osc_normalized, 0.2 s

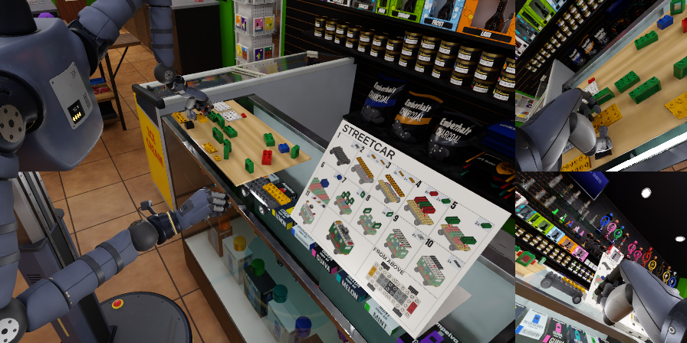R 450 -51 73, 78 37 -50, 45 21 87, 0, tips 21 44 80, 17 48 125, 6 43 74, -10 40 66, -22 39 60. L 322 488 60, 1 1 -100, -87 -50 -2, 15, tips 17 -25 107, 18 -67 108, 6 -44 69, -10 -41 61, -21 -40 55. Base. Camera 511 -748 674, 2 82 -58, 100 -3 0

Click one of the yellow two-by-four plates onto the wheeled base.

[0.000, 0.000, 0.000, 0.000, 0.000, 0.000, 1.00, 0.000, 0.000, 0.000, 0.000, 0.000, 0.000, 0.000, 0.000, 0.000, 0.000, 0.000, 0.000, 0.000, 0.000, 0.000, 0.001, 0.000, 0.025, -0.013, 0.002, -0.199, 0.76, 0.000, 0.000, 0.000, 0.000, 0.000, 0.000, 0.000, 0.000, 0.000, 0.000, 0.000, 0.000, 0.000, 0.000, 0.000, 0.000, 0.000, 0.000]
